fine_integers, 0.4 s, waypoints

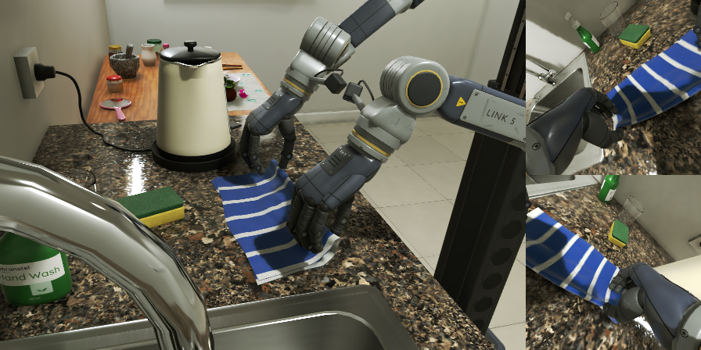R 543 113 46, -10 -1 -100, 99 7 -10, 28, tips 15 25 124, 21 68 125, 4 69 125, -12 69 122, -28 70 109. L 526 333 46, -10 -1 -100, -99 -7 10, 29, tips 15 -25 124, 21 -69 125, 4 -69 125, -12 -69 122, -28 -71 109. Camera 745 806 413, -23 -85 -48, -97 24 3
54306,11297,4554,-20990,-22441,1118,2826,1543,2538,12407,2074,6845,12544,412,6883,12499,-1233,6880,12170,-2800,7025,10913,52619,33266,4595,22410,-20930,-954,2889,1488,-2489,12406,2073,-6855,12505,415,-6900,12541,-1224,-6916,12206,-2752,-7112,10919

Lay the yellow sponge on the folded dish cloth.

55865,11436,7890,-21199,-22664,582,2860,1537,2562,12406,2073,6836,12546,415,6902,12506,-1241,6829,12162,-2795,7044,10913,54195,33342,7886,22673,-21183,-501,2884,1477,-2509,12405,2096,-6929,12474,454,-6923,12517,-1221,-6924,12203,-2721,-7035,10904
